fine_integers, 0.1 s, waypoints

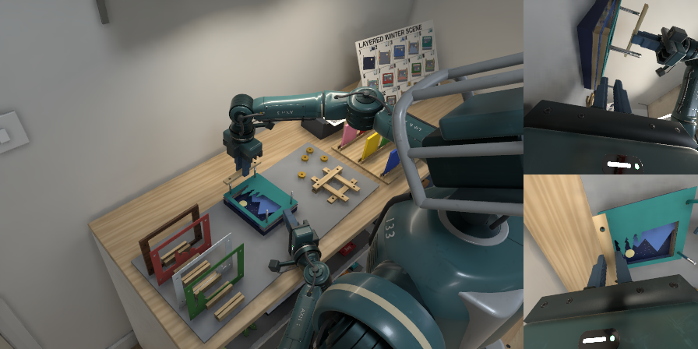R 603 -80 912, 0 0 -100, -100 4 0, 17. L 419 -68 867, 86 -50 -5, 6 0 100, 12. Base. Camera 9 515 1694, 48 -55 -69, -73 -68 3
60324,-7991,91219,21743,-22654,48,1708,41946,-6776,86724,14425,8584,7801,1175,0,0,0

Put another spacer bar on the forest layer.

60310,-8065,90610,21826,-22599,27,1229,42048,-6795,86721,14427,8543,7845,1176,69,12,3
